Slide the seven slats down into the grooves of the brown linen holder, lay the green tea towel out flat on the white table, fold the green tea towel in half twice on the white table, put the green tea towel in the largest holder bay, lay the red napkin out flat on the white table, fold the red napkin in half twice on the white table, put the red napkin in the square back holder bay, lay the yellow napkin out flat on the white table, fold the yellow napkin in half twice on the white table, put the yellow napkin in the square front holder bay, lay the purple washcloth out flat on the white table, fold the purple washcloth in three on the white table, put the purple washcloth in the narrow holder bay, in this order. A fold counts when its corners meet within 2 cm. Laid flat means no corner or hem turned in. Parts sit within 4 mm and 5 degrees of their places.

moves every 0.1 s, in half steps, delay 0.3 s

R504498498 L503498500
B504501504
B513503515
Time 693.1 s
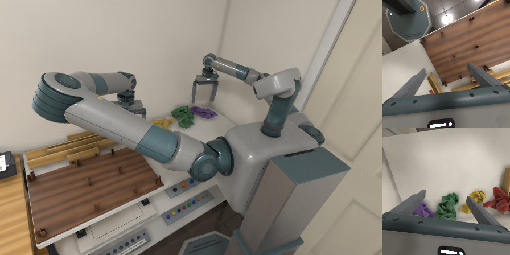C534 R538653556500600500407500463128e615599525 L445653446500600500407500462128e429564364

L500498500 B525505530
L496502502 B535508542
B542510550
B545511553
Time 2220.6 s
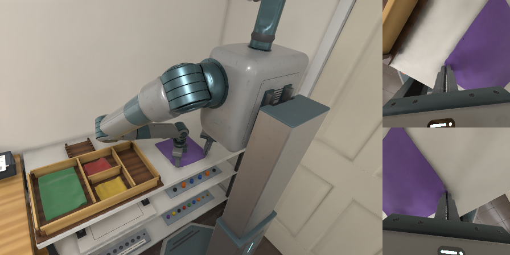C534 R547714499488599500598512486004e610601543 L507715467504599511511489599004e435624418

R495466506472518517500 L495470506509480469500
R494468508475524516500 L494470508507476470500
R493472510476528515500 L493474510508472473500
R490474513477532513500 L492476511507470475500
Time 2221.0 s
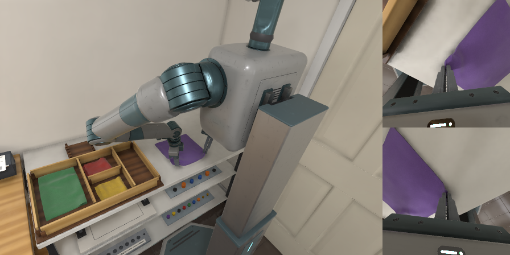C534 R546711500482597487596515478003e617595545 L506712468517597514503485599004e429623410

R489476514480534513500 L489478514505468476500
R486476515482534511500 L488478516506466479500
R487478517484536508500 L487478517503464482500
R485480519485538503500 L483480519501462486500
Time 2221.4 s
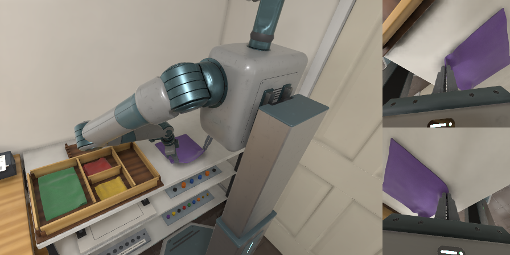C534 R545706502471593477590519462003e625590545 L505708470530593522485482597004e424622400

R483484519487538500500 L481482521497462488500
R481486521488538496500e506500499 L480486523493462490500
R480488523488534493500 L480488523490466490500
R482490524486530489500 L480492523486468489500
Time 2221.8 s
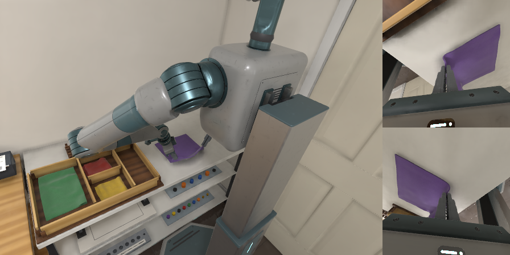C534 R543703505461589475579518442003e631589543 L502704473534589530464483592004e423623392

R480492523484526485500 L482494524481474488500
R480496523483522482500 L482496524478478489500
R481500521482520481500 L480500523477480487500
R481502521482518481500 L483502522477480487500
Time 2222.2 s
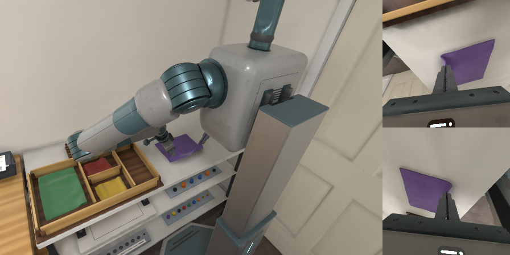C534 R540701509459588476566510426003e632589543 L499702477533589533445490583004e424624391

R484504521480518480500 L484504521477482487500
R483506519479518481500 L484506521477482485500
R483508519479520481500 L483508519477482485500
R481510521478520483500 L483510519477480485500
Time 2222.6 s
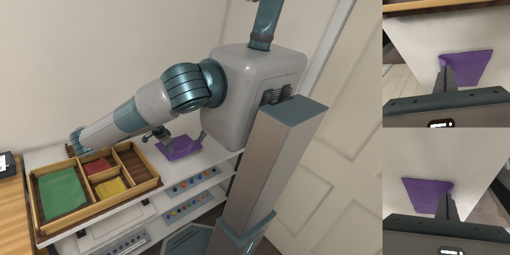C534 R537701514466589471557495418003e625587546 L496702482536590525434505575004e424623396

R484512521478522483500 L484514518477478485500e510496530
R487514517476522482500 L485516516476476482500
R486516515476522482500 L488516516476476482500
R486516512478522483500 L487516513478478483500
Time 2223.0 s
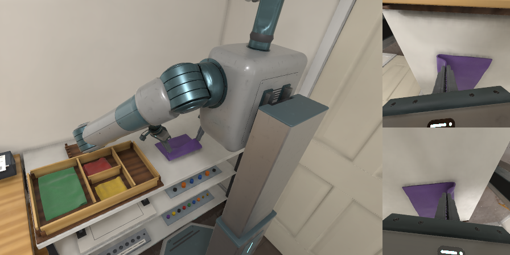C534 R534702517472589464546479414003e618588547 L493704485542589517428521566004e425623401

R490514510483518487500 L490514510481482485500
R492508507487514490500 L494510508487486490500
R498504503492508494500 L496504505492492494500
hold
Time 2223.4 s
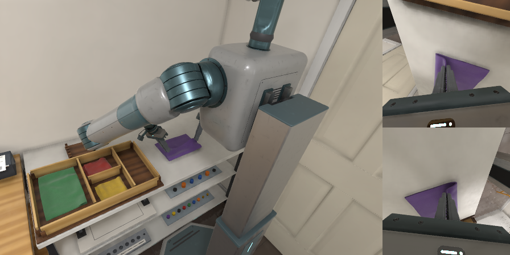C534 R532705520476586456533465413003e613592547 L491706488548587512423536553004e427623405

hold
hold
R498500499500502497500 L500500497500498500500
R498502499498504496500 L500502497496498499500
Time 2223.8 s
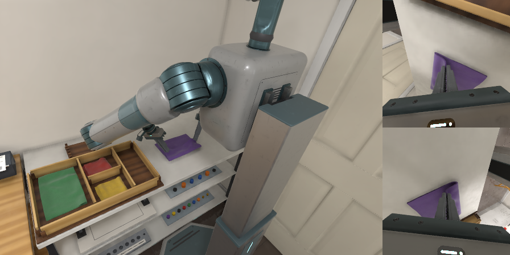C534 R531707522477584451524456414003e610594546 L490708490553584509422544545004e428624407

R498504499495508494500 L498504499491494498500
R498506499493512490500 L500506500488492496500
R500508500491514488500 L499508502486490495500
R500508500490514487500 L499508502485490493500
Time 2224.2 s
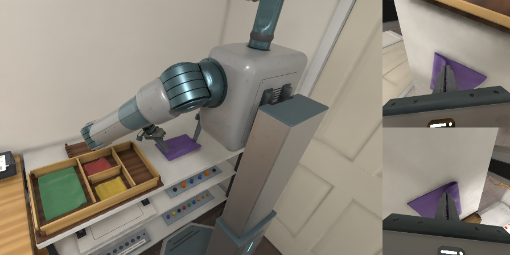C534 R530707522478584451522455414003e610594546 L489708490553584508422545543004e429624407

R500508500490516487500 L497508500484490495500
R500508497490516487500e474510498 L499508502482490494500
R498508499490516487500e473510499 L499508502484488495500
R497508500490514487500 L497508500484488495500
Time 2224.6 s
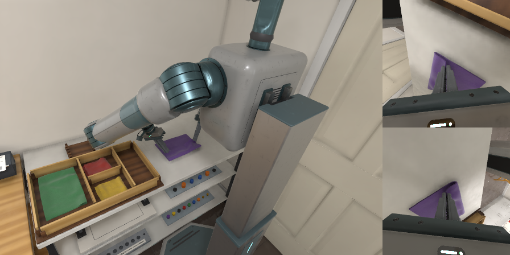C534 R530709522479583448513449415003e608596546 L489710490556583504421551535004e430625409

R497508500490514487500 L497508500485488493500
R498508499490514487500 L499506502485490493500
R498506499493512490500 L498506499488492496500
R501504498494508491500 L498506499491494498500
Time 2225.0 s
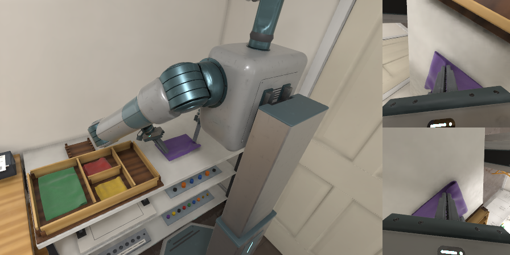C534 R530710523481581444501443418003e605597545 L489712491558581500421556524004e433625412

hold
hold
hold
L500502497500500500500
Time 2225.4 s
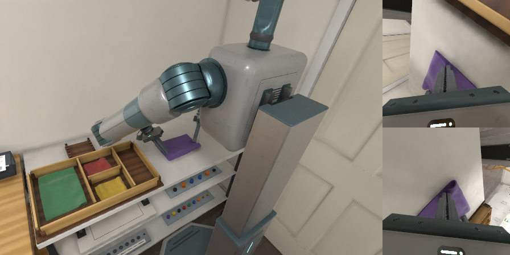C534 R530712523482579442492440420003e602599545 L489712491561580497422560517003e435626415

R500496497500500500506 L502502497500500500506
R499494494 L504500495
R498494493500500500507 L504500495502500501509
R499492492 L506498495
R499492492500500500505 L505500494502500501506
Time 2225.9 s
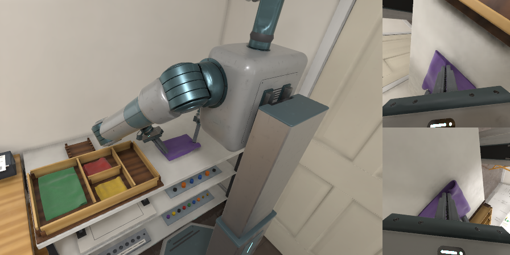C534 R530712522482579442491440421008e602599545 L489712491561579496422561516007e435626416

R498492493 L505498494
R500492497 L501500496
R500492503 L495498496
R504490508 L490494497
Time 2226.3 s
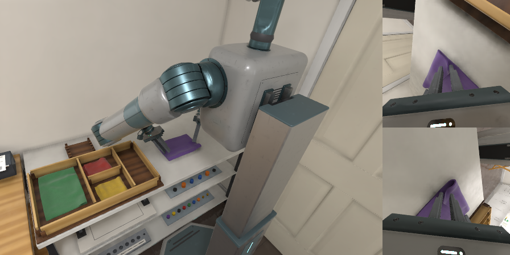C534 R530711521482579442492440421020e602599545 L490711491561579497422561516020e435626415

R505490514 L481492498
R505490519500500500505 L476492499500500500505
R506490522 L474490501
R506490525 L474490501
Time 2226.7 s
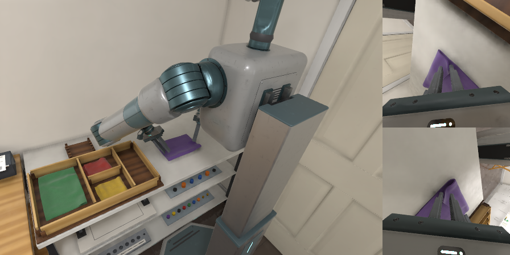C534 R530710522482579442492440421020e602598545 L490711491561579497422561516020e434626415

R507486523500500500497 L474486501
R509482522 L474482501499500502504
R505474519503500500500 L476474502500500503497
R502470517506500499500 L480468503501500506500
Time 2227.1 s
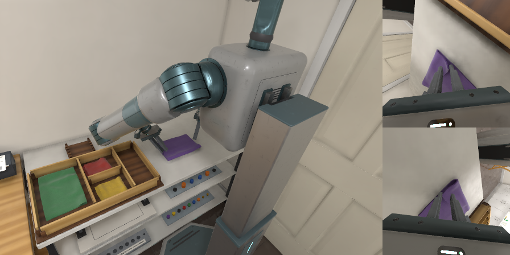C534 R531708526482579441491439421025e603598545 L485709491561579497422561516021e433624414

R496470515512500497500 L485472506502500511500e482474511
R490478513519500495503e488458516 L490478510500500520503
R484488511527500491500e475452519 L491486516501498528500
R479492511534500488500 L493494520500498536500
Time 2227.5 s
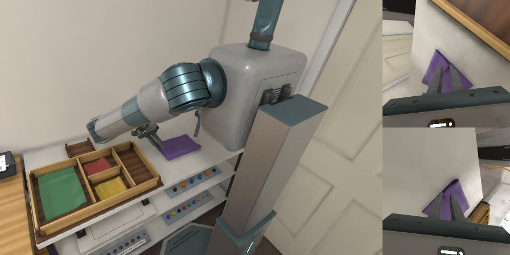C534 R532706529482579442491440421022e605595546 L481707492560580497422560516022e430622414

R476496512538498489500 L494498521502498540500
R473496512540498488504 L496496522501498541504
R476496512538498489500 L496494522502498540500
R477494510536498490500e445468506 L495494519502498537500
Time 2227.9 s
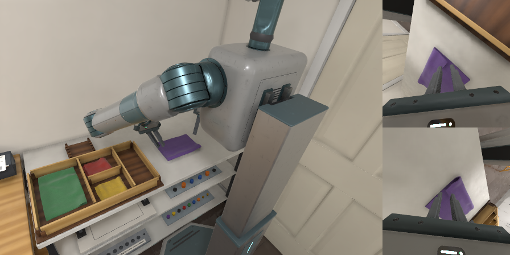C534 R529703532486588454489452413025e602587549 L479704494548588497413548515025e428617417

R481494508529500492500e458480503 L493496515503498530500
R486494505522500494500e466488502 L496496512503498522500
R493496502
hold
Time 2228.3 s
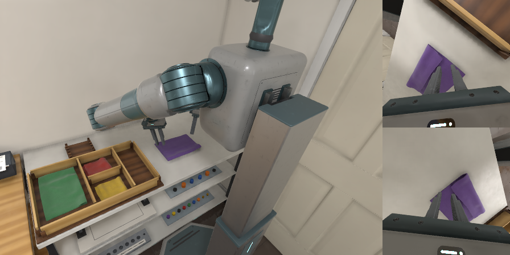C534 R525702535492596475488474404029e594580551 L478703498526596498405526514029e429613424

L500498500500500503500
hold
hold
hold
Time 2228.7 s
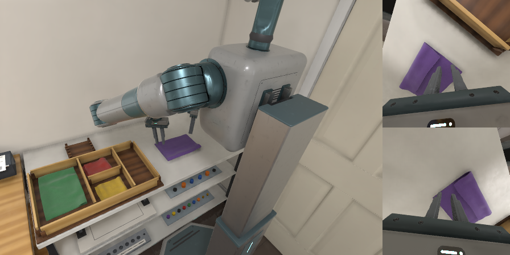C534 R523702536494598484487483402029e590578552 L478703500517599499402517514029e430612427

hold
hold
R501498496
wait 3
R496502502503500500505 L495504504499500502505
R490510510504500498500 L489510512499500504504
R483518519508500496500 L480520523500498507500
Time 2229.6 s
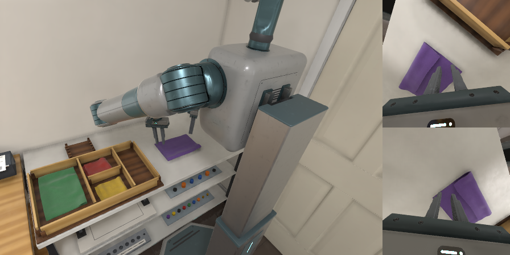C534 R524702536494599484487483402029e590578552 L478703500516599499402516514029e430612427

R477526527508500496500 L473526532501498508500
R475530533511500496500 L468530536500498510500
R473530532511500496503 L468530539500498510504
R477526527 L471528531500498510500
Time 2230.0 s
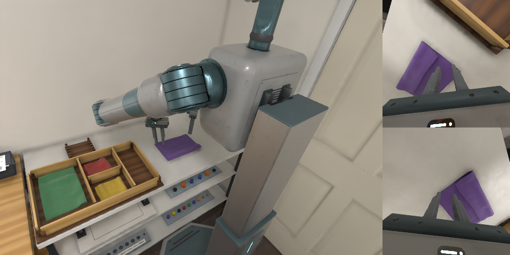C534 R522703537495599486487485402034e588579551 L476705502514599499402514513033e432613429

R481524521507500498500 L477524523
R490520513 L486520512501500506500
R494516505 L494516505
R499512502503500500500 L497514500
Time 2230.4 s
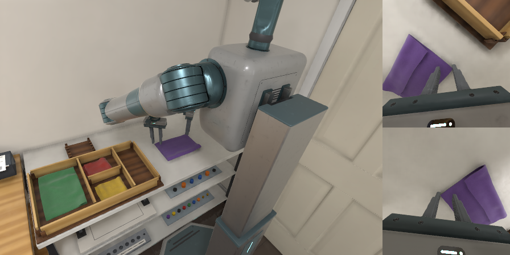C534 R518708543498600491487491401037e581583550 L471710509509600498401509512037e437613434

R500512497 L498512499
R500514497 L501512498
R500514497500500500497e486510492 L501512498501500498497
R500512497 L501512498501500498507
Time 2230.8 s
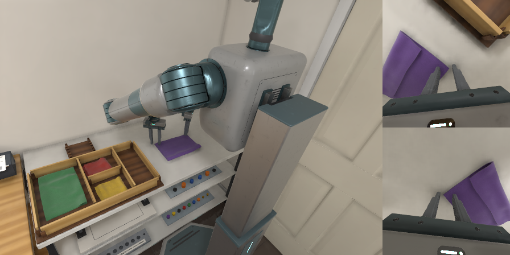C534 R516712545498600492487492401037e579585548 L469714510507600498401507512037e439614436

R498508496500500500492 L502514497501500498495
R499506494497500500500 L505514496
R500502493497500500494 L511514496500500497491
R502502491497500500500 L514514495498500496500
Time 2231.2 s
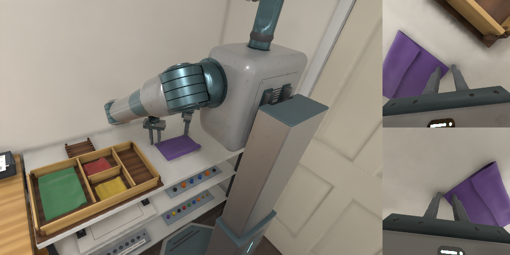C534 R516714545498600493487493401034e577587547 L469715510507600499401507512034e440615436

R503502492497500500495 L512514494498500496494
R503502490 L515516494
R503504490500500500494 L513516493500500497495
R501504488 L516516492
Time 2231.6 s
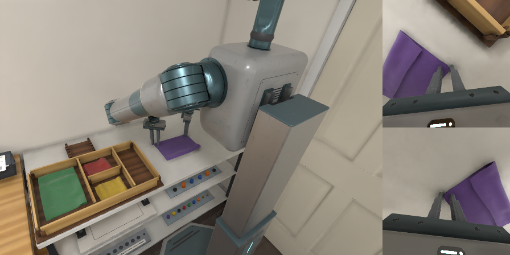C534 R516715544498600491487491401023e577587547 L469715511508600499401508512024e440615436

R502504491501500498497 L512516491500500500495
R503504490 L513516493
R503506490500500497497 L509516492499500502497
L512518491
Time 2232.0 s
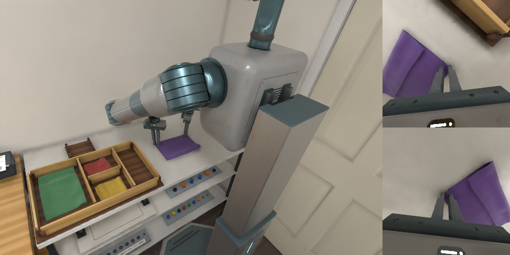C534 R516715542497600491487490401012e577587547 L471715511510600499401510512013e441615436

R503506492
R503506492500500500500
hold
R504506495
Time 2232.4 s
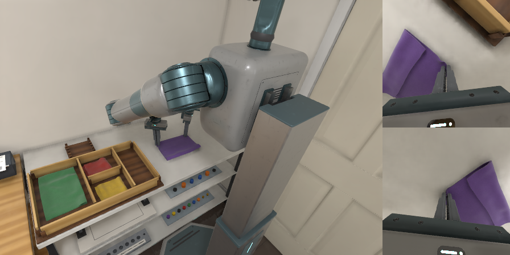C534 R515714541498600491487491401005e577587547 L472715511509600499401509512005e441615436

hold
hold
hold
hold
hold
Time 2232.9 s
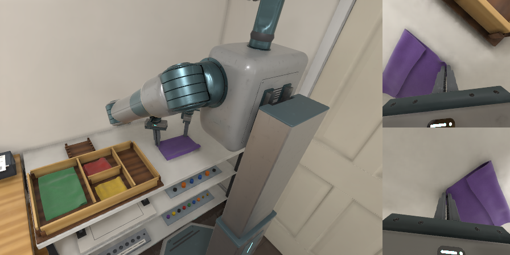C534 R515714541498600491487491401005e577587547 L472715511509600499401509512004e441615436

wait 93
R504502495498498503500 L506514492502502497500
R504496495497496508500 L506510492506504495500
R504488495496494515500 L504500491513506493500
R502480497497492520500 L504490491520508490500
R501472498498490526500 L502480491524510488500
R500466497495488529500 L499472492525512487500e451498445
R502466494495486529500 L499466494527514485500e453494446
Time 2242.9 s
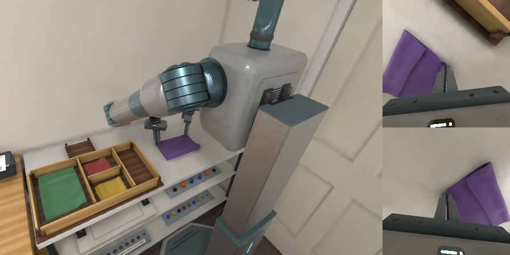C534 R516714541496599490488489401004e580587548 L472715511510599501401510513004e439616434

R503468492494482528500 L500468493525518487500
R506470489495478526500 L504470491525522487500
R510474487493474525500 L508472486523526487500
R512474484495470524500 L511474483520530487500
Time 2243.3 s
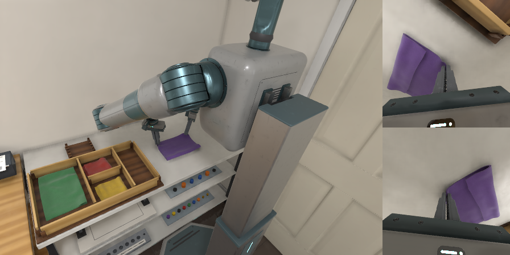C534 R516709541480597486497485401004e591585550 L472711509518597515404515522003e431616424

R512474481495468524500 L513474483520532487500
R513476480497466520500e538510494 L515476481517534491500
R517480478498466516500 L514478478515534494500
R515480477502464511500 L518480476511536498500
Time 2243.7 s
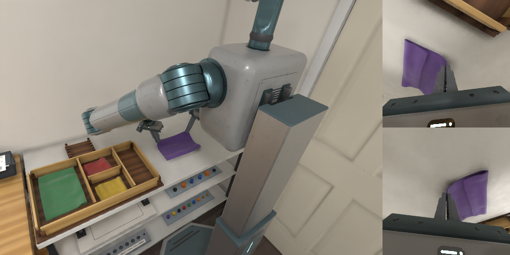C534 R517705539469593479514483402004e602586550 L473706508528593524409517538003e426615416

R518482473505464506500 L518482473509536502500
R516484472506464505500 L519484472506536505500
R519486472509466504500 L519486472507534508500
R518490473512470504500 L521490473508530509500
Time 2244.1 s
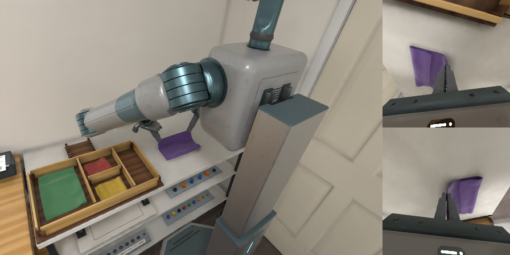C534 R519701536465589471535484408004e608586549 L476702505536589526419516557003e423614412

R518492473515476507500 L519492475510524513500
R518496473518480509500 L519494475513520515500
R518498473520484510500e512486504 L518496473515516517500
R515498474520484510500e512488501 L518500473515516517500
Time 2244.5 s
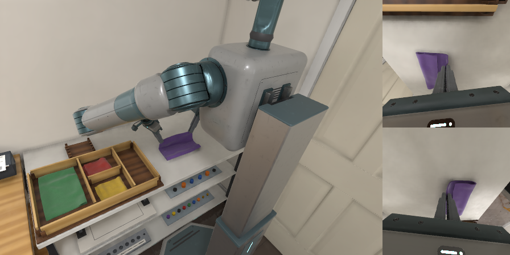C534 R522699532468590469553489416004e610585549 L479700501538590522432511572003e421612411

R515500474520486510500 L517502475516514515500
R515502477522486511500 L518502476516514515500
R517506475520486513500 L517506475518514516500
R517508475520484513500 L517508475518514516500
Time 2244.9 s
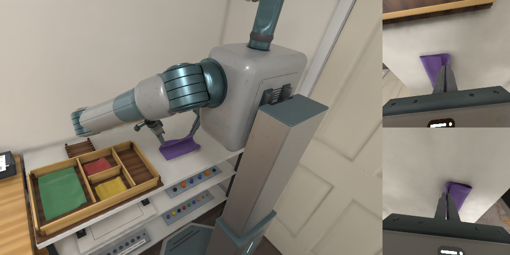C534 R525699528466591475562502421004e613583550 L482700497532591526439499579003e420613409

R515508477519486515500 L515508477519516515500
R514508475519484515500 L517510478519516515500
R514510478519484515500 L517512478519518515500
R514512478521480516500 L517514478519520515500
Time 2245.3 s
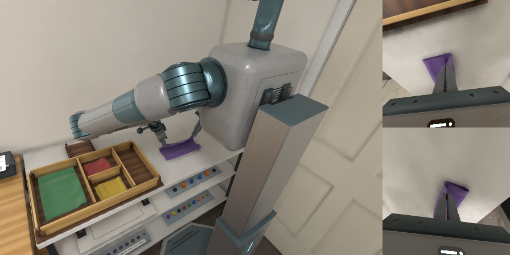C534 R527700525462591482567513427004e618584548 L485701493526591531446487583003e420614405

R515516481521480516500 L514516478521520516500
R513516480521478516500 L513518480522522514500
R512516481519480515500 L512516481520520513500
R509512484516482512500 L509514484516518509500
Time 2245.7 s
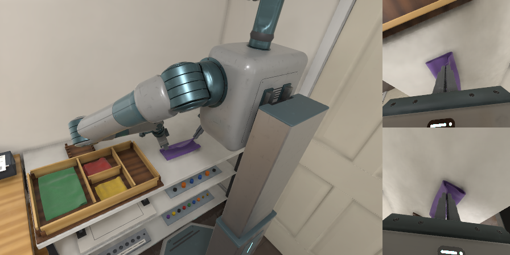C534 R530702521455589489572529437004e625589545 L488703490521589540458472586003e421617400

R508508489511488508500 L506508489511512508500
L503504492506508505500
hold
R501500496502498501500
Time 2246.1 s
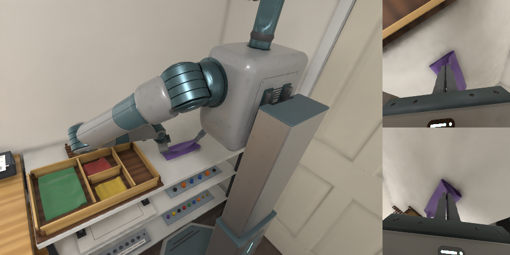C534 R532704518449586493576541450004e631594541 L490706487520586547471459586003e422621395

hold
hold
hold
R501498498502498501500 L501500498502500501500
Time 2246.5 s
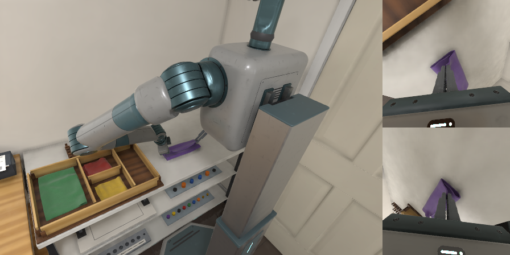C534 R533705518447585493577544453004e632595540 L490707486519585549474457586003e422621394

R501500498504496501500 L501500498503502502500
R502502497508494503500 L502502497505506506500e499502504
R502502494509490504500 L504502495507508508500e500504503
R502502494511488506500 L503504492509508512500e503506500
R502502494514486505500 L502504494509510512500e505508494
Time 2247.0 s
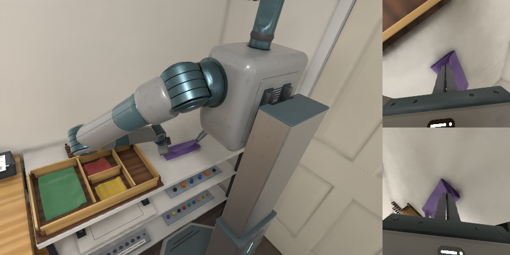C534 R533705518447585494577545455004e633595540 L490707486519585549475456586003e422622394

R503504492514486505500 L502506494510510513500e506510492
R503504492515486507500 L504506495512510511500
R504504495514486508500 L505506494512510511500
R505504494514486508500 L503504492509510512500
